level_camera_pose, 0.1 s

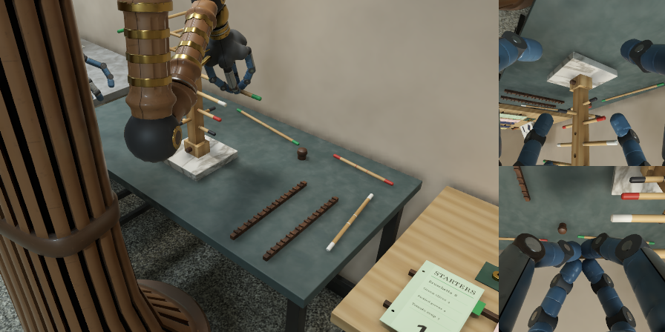R -35 558 1221, 22 94 26, -8 -25 96, 8, tips 0 -14 176, 14 -2 177, -2 14 177, -14 2 177. L -513 676 1396, 54 84 -6, -51 39 77, 120, tips 0 70 179, 70 0 179, 0 -70 179, -69 0 179. Camera 1657, 0 56 83, 100 -1 0
R491639555522594526492475596008t500500500i500500500m500500500r500500500 L372669599554584494449539577120t500500500i500500500m500500500r500500500

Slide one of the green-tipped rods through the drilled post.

R490640556522594526492475596000t500504498i490502494m502490495r510498494 Li499500500
